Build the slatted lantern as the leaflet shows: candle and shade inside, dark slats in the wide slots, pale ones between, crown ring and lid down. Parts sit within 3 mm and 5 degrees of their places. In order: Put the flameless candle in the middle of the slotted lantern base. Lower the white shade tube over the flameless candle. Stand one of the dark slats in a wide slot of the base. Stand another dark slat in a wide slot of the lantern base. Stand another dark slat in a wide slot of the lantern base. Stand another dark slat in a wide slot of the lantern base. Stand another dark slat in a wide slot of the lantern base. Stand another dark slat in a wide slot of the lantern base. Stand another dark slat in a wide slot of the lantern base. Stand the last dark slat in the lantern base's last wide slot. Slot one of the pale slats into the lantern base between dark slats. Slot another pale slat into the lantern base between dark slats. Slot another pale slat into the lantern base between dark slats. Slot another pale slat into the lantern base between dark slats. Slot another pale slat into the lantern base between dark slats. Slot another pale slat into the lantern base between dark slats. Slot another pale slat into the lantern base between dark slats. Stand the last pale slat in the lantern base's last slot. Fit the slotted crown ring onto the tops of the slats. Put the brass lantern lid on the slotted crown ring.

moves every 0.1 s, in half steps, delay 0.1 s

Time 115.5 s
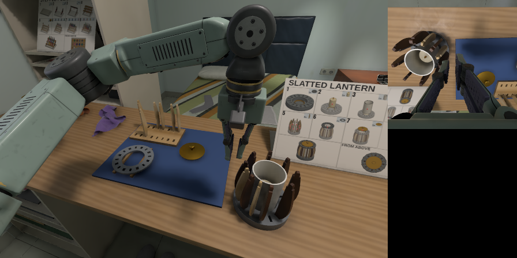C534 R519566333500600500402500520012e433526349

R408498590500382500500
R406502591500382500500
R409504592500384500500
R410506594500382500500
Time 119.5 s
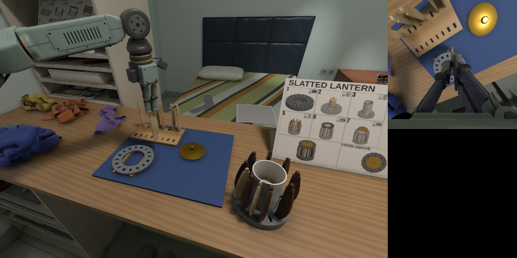C534 R462566385500600501561501421005e385519338

R579500389498610501500
R581500388498610501500
R582500390497610499500
R583502394497610499500
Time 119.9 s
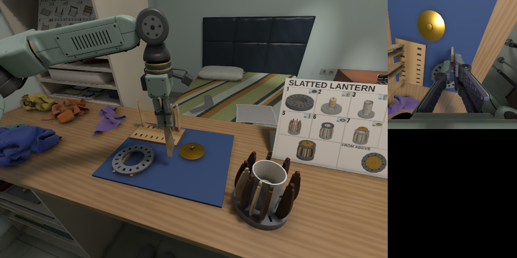C534 R479566362500600501485501401005e391521342

R585502395498610501500
R588502396500610500500
R590502399497608499500
R591504401497604499500
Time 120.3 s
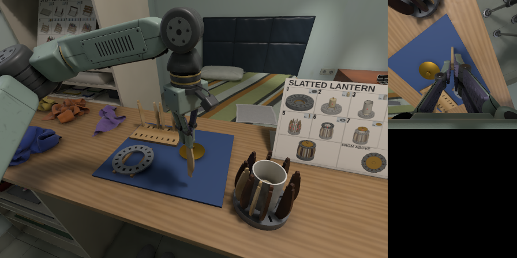C534 R499566337500600501413500450005e412526349

R592504402499582498500
R597504402499556498500
R598504408500528500500
R600504412
